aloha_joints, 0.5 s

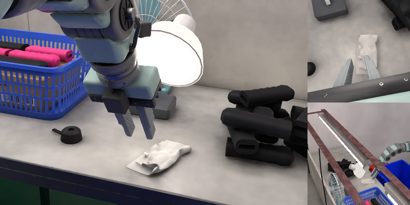R joints 11 0 27 24 48 -22 0, 564 -262 74, 47 -13 -87, -9 -99 9, 30. Torso joints 371. Camera 48 -402 355, 90 20 -39, 25 -97 6
[0.189, 0.000, 0.469, 0.425, 0.846, -0.383, 0.004, 0.27, 0.371]

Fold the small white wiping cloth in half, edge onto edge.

[0.187, -0.006, 0.486, 0.455, 0.805, -0.402, 0.049, 0.27, 0.371]
